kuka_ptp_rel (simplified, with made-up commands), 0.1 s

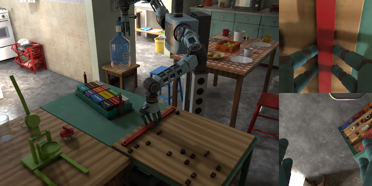R joints -14 129 30 118 -52 82 130, 385 -260 305, 0 0 -100, 0 100 0, 112, tips 19 -66 131, 19 66 131, -19 66 131, -19 -66 131. L joints 27 85 -46 72 -88 70 -65, 379 610 25, 0 0 -100, 64 -77 0, 18, tips 19 17 131, 19 -18 131, -19 -18 131, -19 17 131. Torso joints 731. Base. Camera 633 1721 779, -15 -88 -45, -98 18 -2

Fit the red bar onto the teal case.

L: GRIP(2.6)
L: SET_index({index_x 0.0, index_y 1.6, index_z -1.4})
L: SET_middle({middle_x 0.0, middle_y 1.7, middle_z -1.4})
L: SET_ring({ring_x 0.0, ring_y -1.7, ring_z -0.4})
